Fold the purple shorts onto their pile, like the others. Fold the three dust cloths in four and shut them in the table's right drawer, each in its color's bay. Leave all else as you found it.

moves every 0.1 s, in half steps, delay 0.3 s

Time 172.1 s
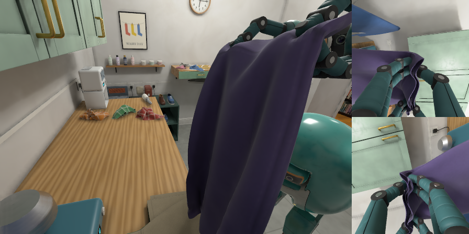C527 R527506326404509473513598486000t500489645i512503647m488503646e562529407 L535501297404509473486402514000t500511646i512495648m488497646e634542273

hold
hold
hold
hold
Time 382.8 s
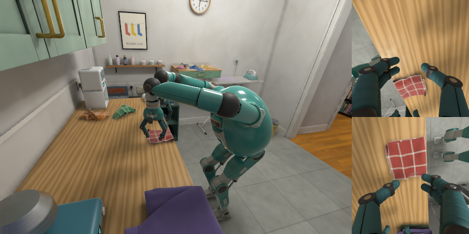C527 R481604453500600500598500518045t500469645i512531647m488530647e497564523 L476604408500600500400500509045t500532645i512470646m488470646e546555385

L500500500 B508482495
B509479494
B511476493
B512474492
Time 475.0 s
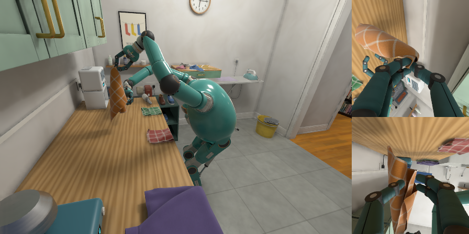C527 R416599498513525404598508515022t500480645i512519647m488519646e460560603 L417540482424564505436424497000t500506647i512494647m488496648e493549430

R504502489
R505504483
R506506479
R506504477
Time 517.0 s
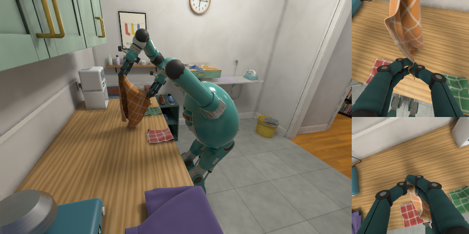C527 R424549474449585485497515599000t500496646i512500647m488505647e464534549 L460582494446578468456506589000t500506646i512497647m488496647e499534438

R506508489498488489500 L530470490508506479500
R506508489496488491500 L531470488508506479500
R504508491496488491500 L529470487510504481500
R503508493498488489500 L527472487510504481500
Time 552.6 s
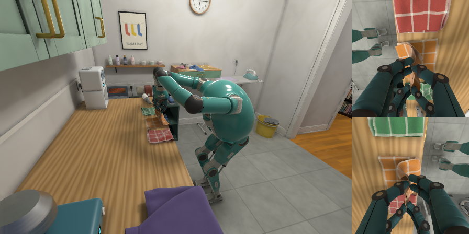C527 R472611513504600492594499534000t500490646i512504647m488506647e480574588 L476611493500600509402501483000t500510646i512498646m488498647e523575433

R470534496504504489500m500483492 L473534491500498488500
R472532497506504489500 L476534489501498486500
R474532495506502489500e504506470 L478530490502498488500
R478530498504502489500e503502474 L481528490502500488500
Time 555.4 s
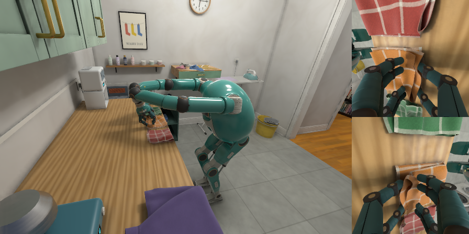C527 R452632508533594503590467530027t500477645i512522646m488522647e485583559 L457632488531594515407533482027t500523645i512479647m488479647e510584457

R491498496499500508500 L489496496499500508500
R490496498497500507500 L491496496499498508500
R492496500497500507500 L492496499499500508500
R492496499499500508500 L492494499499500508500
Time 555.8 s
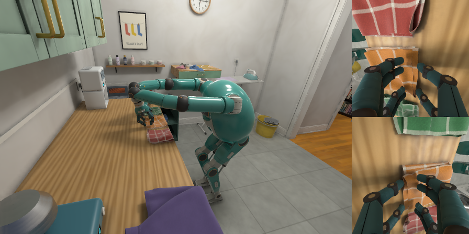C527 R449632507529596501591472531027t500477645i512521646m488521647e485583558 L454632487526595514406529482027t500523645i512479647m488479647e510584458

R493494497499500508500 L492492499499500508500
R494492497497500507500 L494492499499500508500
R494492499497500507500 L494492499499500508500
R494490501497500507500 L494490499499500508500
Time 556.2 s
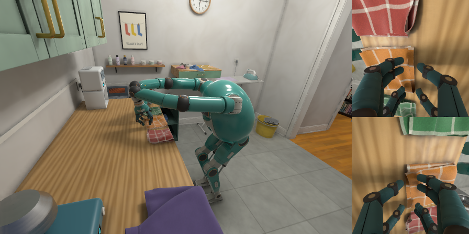C527 R447631507523597499592478531027t500477645i512521646m488521647e484582561 L452631486521597513404523482027t500523645i512479647m488479647e511583456

R496490497497500507500 L496490499499500508500
R496490497497500507500 L498490500498500510500
R498488500498500510500 L498490500498500510500
R498488500498500510500 L498488498499500508500
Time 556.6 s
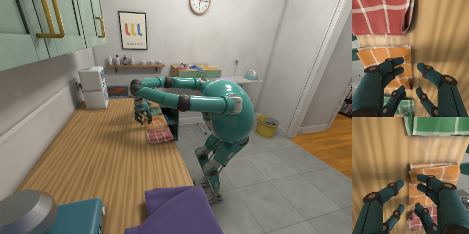C527 R445629506517598497593484532027t500477645i512521646m488521647e483580564 L451629486515598511403517481027t500523645i512479647m488479647e512581454

R498488502497500507500 L498488500499500508500
R498488500497500507500 L498488500499500508500
R498486500497500507500 L498486498499500508500
R500486500497500506500 L500486500499500508500
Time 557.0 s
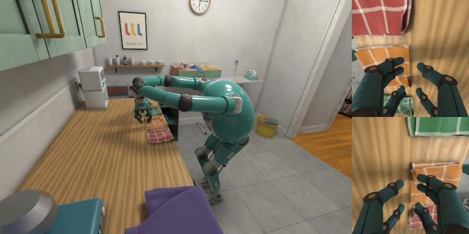C527 R445626506511599495594492532027t500477645i512521646m488521647e482578568 L450627485508599510402510481027t500523645i512479647m488479647e513580450

R500484502497500507500 L500486500499500508500
R500484502499500508500 L500486498499500506500
R500484502499500506500 L500484498499500506500
R498486502499500506500 L498484500499500508500
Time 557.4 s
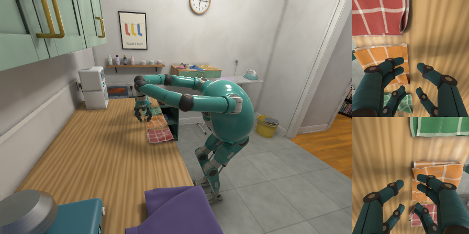C527 R444624506505600493595497532027t500477645i512521646m488521647e481577572 L449624485502600509402504481027t500523645i512479647m488479647e514578447

R498486502497500506500 L498484498499500508500
R500486500497500506500 L500486498499500506500
R500486500499500506500 L500488498499500504500
R500486502499500506500 L500488500499500504500
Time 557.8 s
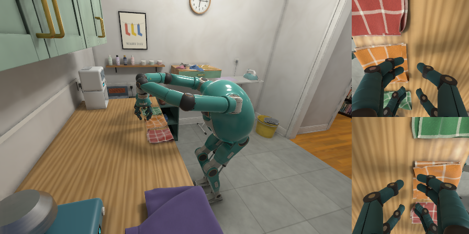C527 R444620506499600491595504532027t500477645i512521646m488521647e481574575 L449620485496600507402497481027t500523645i512479647m488479647e516576445

R500488502 L500488498499500506500
R500488500497500504500 L502488498
R500490500497500504500 L502490500499500504500
R500492502499500504500 L500492500
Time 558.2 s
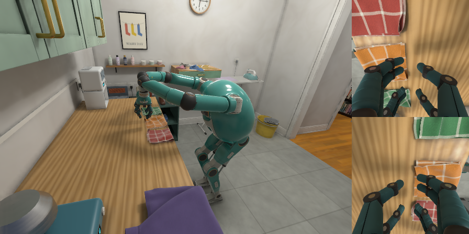C527 R444617506495599490594508532027t500477645i512521646m488521647e481573577 L449618485492599507402494481027t500523645i512479647m488479647e517574444

R500494502 L500494500500500502500
R500496500 L500496500
hold
hold
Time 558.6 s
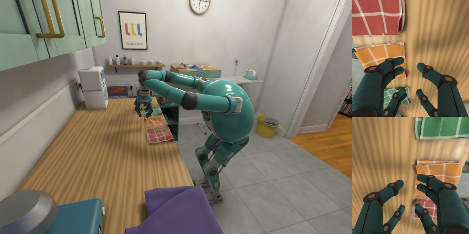C527 R443615506493599489594511532027t500477645i512521646m488521647e481572578 L449615484489599506402491481027t500523645i512479647m488479647e518573442

hold
B498500500
B490498500
B479496500
L506496503500500502500 B469495500
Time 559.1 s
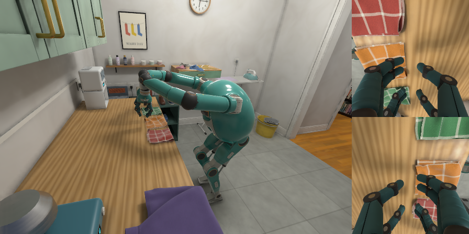C527 R443614507492599489594511532027t500477645i512521646m488521647e481571578 L449615484489599506402490481027t500523645i512479647m488479647e518573442

B459494500
B451492500
B445491500
B441490500
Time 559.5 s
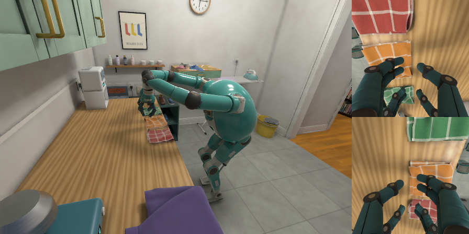C527 R450615510493599489594511532027t500477645i512521646m488521647e489571581 L456615488489599506402490481027t500523645i512479647m488479647e525573446

B437489500
B435489500
B435490500
B436490500
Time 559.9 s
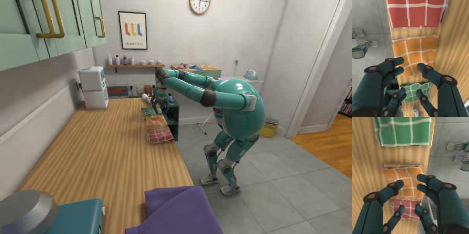C527 R473614520493599489594511532027t500477645i512521646m488521647e511571591 L479615498488599506402490481027t500523645i512479647m488479647e547573455

B439490500
B445491500
B451492500
L496502497 B458493500
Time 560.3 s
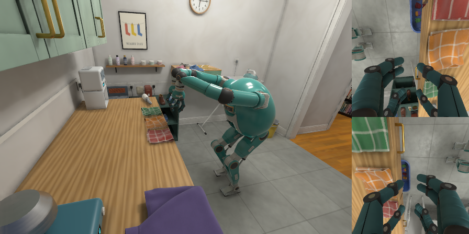C527 R500614531492599489594511532027t500477645i512521646m488521647e537571603 L505615509488599506402490481027t500523645i512479647m488479647e574573467

R498502500 B467494500
B477496500
B487498500
R494504497500500500500
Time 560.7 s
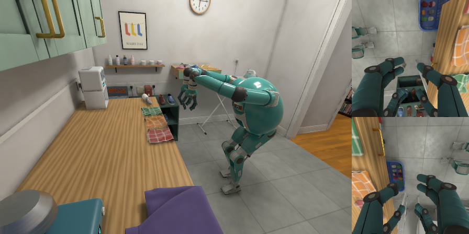C527 R520614541492599489594511532027t500477645i512521646m488521647e558571612 L526615519488599506402490481027t500523645i512479647m488479647e595573476

hold
hold
hold
hold
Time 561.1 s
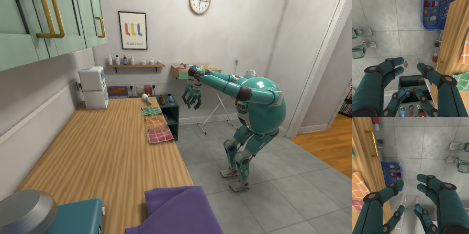C527 R527614544492599489594511532027t500477645i512521646m488521647e564571615 L533615521488599506402489481027t500523645i512479647m488479647e601573479

hold
hold
R499504504499500504500t500499500i500501500m500501500
R499508508499502508500
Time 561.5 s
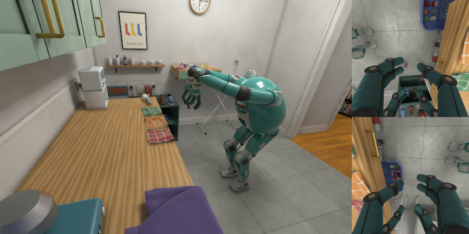C527 R526614544492599489594511532027t500477645i512521646m488521647e564571615 L532615521488599506402490481027t500523645i512479647m488479647e601573479

R498510510498502510500
R496512511498502512500
R494514511497502514500
R493516513497502514500
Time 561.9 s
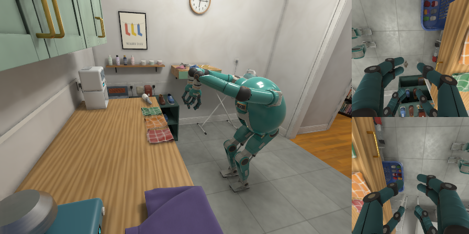C527 R526615544489599488594514531028t500477645i512522646m488522647e564572617 L532615521488599506402490481027t500523645i512479647m488479647e601573479

R493518513497502516500
R491522513497502518500
R490524512497504518500
R488524512496504520500
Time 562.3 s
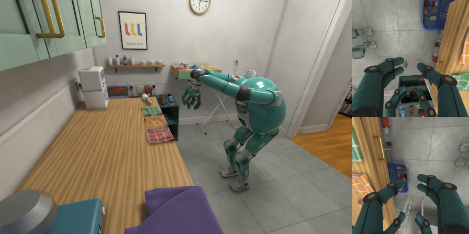C527 R525618547479597487592524530029t500477645i512522646m488522647e563573624 L532615521488599506402490481027t500523645i512479647m488479647e601573479

R483526513496504522500
R481530513496504522500
R479530512498504522500
R480534510498502522500
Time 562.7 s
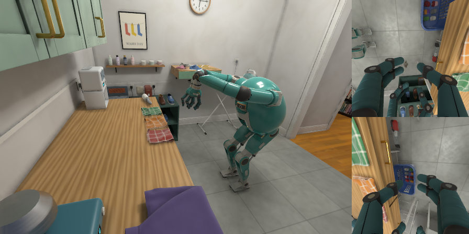C527 R522623550465592485589538527029t500476645i512522646m488522647e563575630 L532615521488599506402490481027t500523645i512479647m488479647e601573479

R478534508496502524500
R476534508496504524500
R476534508496504522500
R477534506496504522500
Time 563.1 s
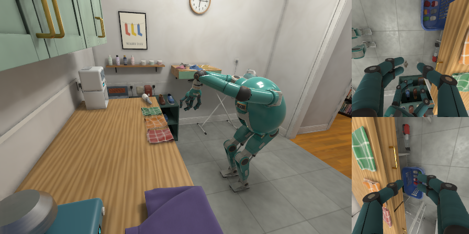C527 R517630552450585484582553523029t500476645i512522646m488522647e562578634 L532615521488599506402490481027t500523645i512479647m488479647e601573479

R473536503494502521500
R469536500494500521500
R465536500494500521500e498526498
R462534499494500519500
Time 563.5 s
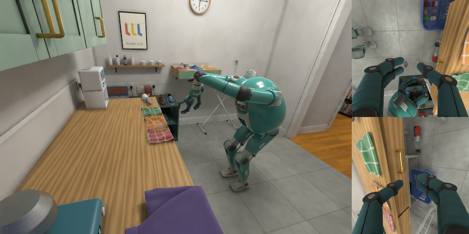C527 R511638554434573483571568519029t500476645i512522646m488522647e562585637 L532615521488599506402490481027t500523645i512479647m488479647e601573479

R460534496497500518500
R460534496497500518500
R462530495495500515500
R462528497495500513500
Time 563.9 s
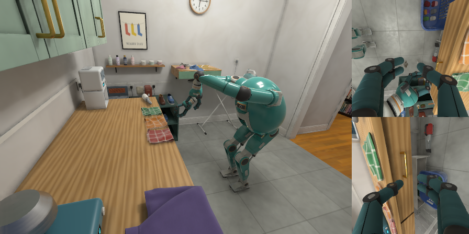C527 R504645554425563480561578516029t500476645i512522646m488522647e561590636 L532615521488599506402490481027t500523645i512479647m488479647e601573479

R464526495497500514500
R466524496498500512500
R471520494496498509500
R476518497496500509500e501514486
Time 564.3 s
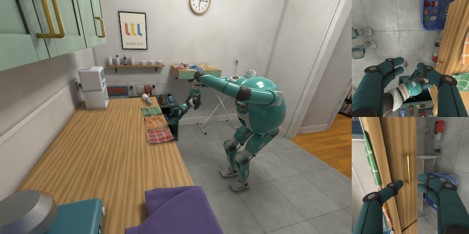C527 R494652553417552479550585513029t500476645i512522646m488522647e562600633 L532615521488599506402490481027t500523645i512479647m488479647e601573479

R488510498499500506500
hold
R500498500
hold
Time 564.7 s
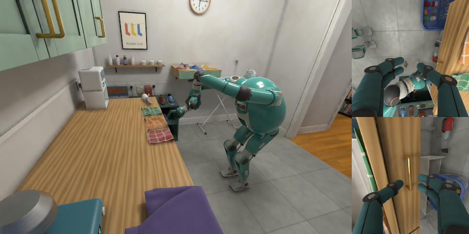C527 R488656552414546477545589512029t500476645i512522646m488522647e562603631 L532615521488599506402490481027t500523645i512479647m488479647e601573479

R498500500
R496502499
R493504497
R491506496
R490506498
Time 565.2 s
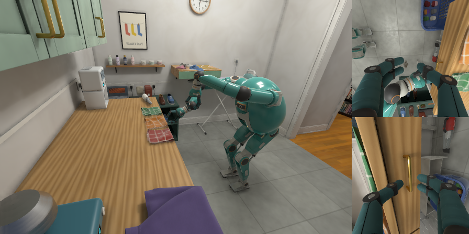C527 R488656551414545477544589512029t500476645i512522646m488522647e562603630 L532615521488599506402490481027t500523645i512479647m488479647e601573479

R490504498
R490504498
R491506496
R491506496
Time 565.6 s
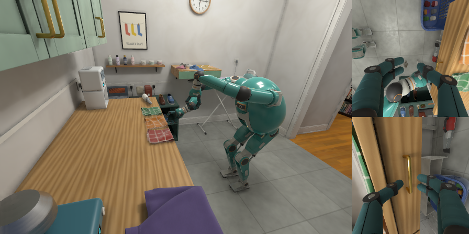C527 R486657551414546477544589512029t500476645i512522646m488522647e562604629 L532615521488599506402490481027t500523645i512479647m488479647e601573479

R490504498
R490504498
R490504498
R491506496
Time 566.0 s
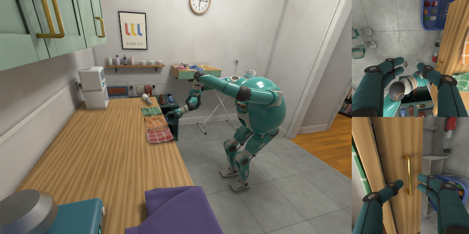C527 R483658550414546477544589512029t500476645i512522646m488522647e562605627 L532615521488599506402490481027t500523645i512479647m488479647e601573479

R488506498
R490504498
R490504498
R491504496
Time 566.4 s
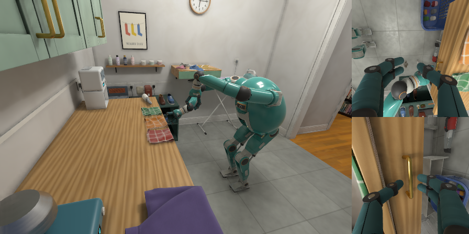C527 R481659550414546477544589512029t500476645i512522646m488522647e562606625 L532615521488599506402490481027t500523645i512479647m488479647e601573479

R491504496
R490504498
R492504499
hold
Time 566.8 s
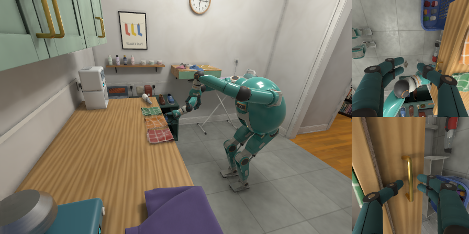C527 R479660549414546477544589512029t500476645i512522646m488522647e562607624 L532615521488599506402490481027t500523645i512479647m488479647e601573479

R500500500
hold
Ri500499500m500499500
Rt500504500i500495500m500495500
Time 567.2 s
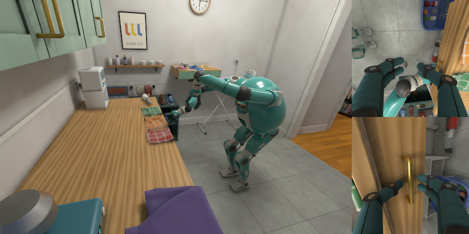C527 R478661549414546477544589512029t500477645i512522646m488522647e563607622 L532615521488599506402490481027t500523645i512479647m488479647e601573479

hold
Rt500504500i500495500m500495500
Rt500504500i500495500m500495500
Rt500504500i500495500m500495500
Rt500504500i500495500m500495500
Rt500504500i500495500m500495500
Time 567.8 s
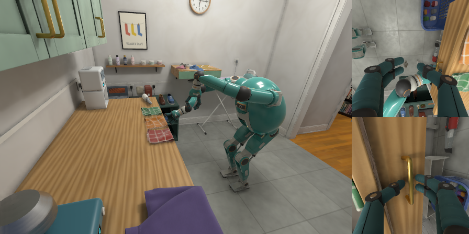C527 R478661549414546477544589512019t500481645i512517647m488517647e563607622 L532615521488599506402490481027t500523645i512479647m488479647e601573479

Rt500504500i500495500m500495500
Rt500504500i500495500m500495500
Rt500504500i500495500m500495500
Rt500504500i500495500m500495500
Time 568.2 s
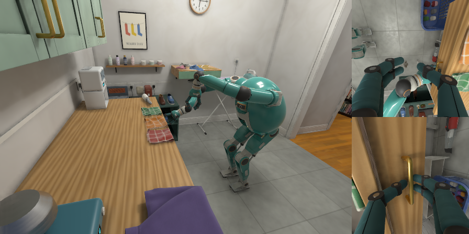C527 R478661549414546477544589512008t500486645i512511647m488511647e563607622 L532615521488599506402490481027t500523645i512479647m488479647e601573479

Rt500504501
Rt500504500i500500499m500499499
Rt500505498i500495498m500495498
Rt500514492i500486494m500486494
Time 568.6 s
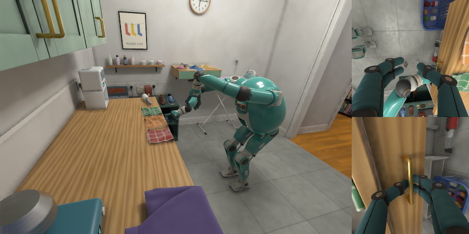C527 R477661549414546477544589512000t500491645i512507647m488506647e563607622 L532615521488599506402490481027t500523645i512479647m488479647e601573479

Rt500522486i500479489m500479489
Rt500524484i500479488m500479488
Ri500480489m500480489
Rt500521487
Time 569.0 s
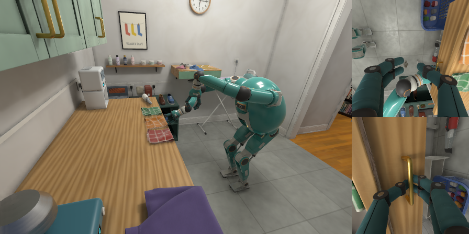C527 R477661549414546477544589512000t500494644i512504646m488504646e563607622 L532615521488599506402490481027t500523645i512479647m488479647e601573479

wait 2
Rt500521487
R510496502
R514496503
R518496503
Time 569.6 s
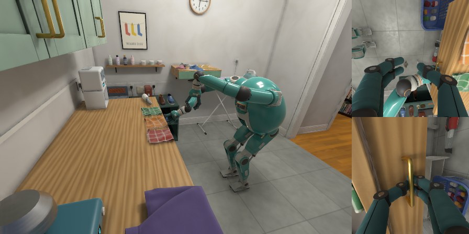C527 R477661549414546477544589512000t500496643i512501645m488501645e563608622 L532615521488599506402490481027t500523645i512479647m488479647e601573479

R522496504
R527496507
R531496508
R535496509
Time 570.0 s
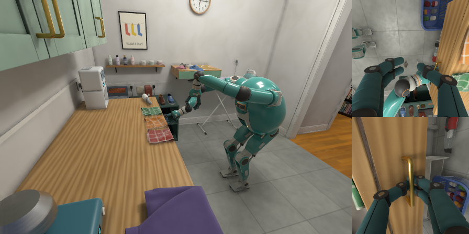C527 R479661549414546477544589512000t500497643i512501645m488501645e563607623 L532615521488599506402490481027t500523645i512479647m488479647e601573479

R539496509
R539496509
R539496509
R539496509
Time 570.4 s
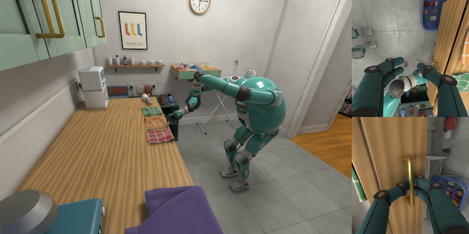C527 R485661551414545477544589512000t500497643i512501645m488501645e562607627 L532615521488599506402490481027t500523645i512479647m488479647e601573479

R539496509
R539496509
R539496509
R539496509
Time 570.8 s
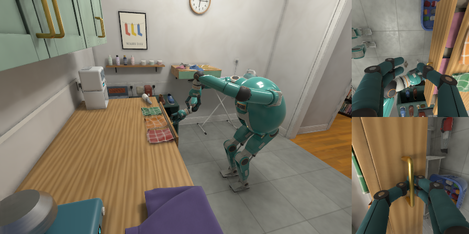C527 R492661553414545477544589512000t500497643i512501645m488501645e561600629 L532615521488599506402490481027t500523645i512479647m488479647e601573479

R539496509
R539496509
R539496509
R539496509
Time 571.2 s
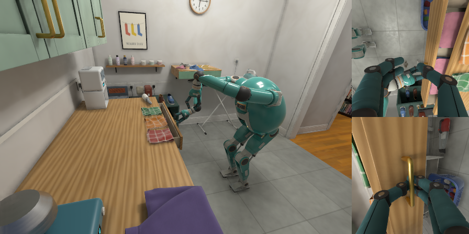C527 R500661555414545477544589512000t500497643i512501645m488501645e561593629 L532615521488599506402490481027t500523645i512479647m488479647e601573479

R539496509
R539498509
R539498509
R541496510
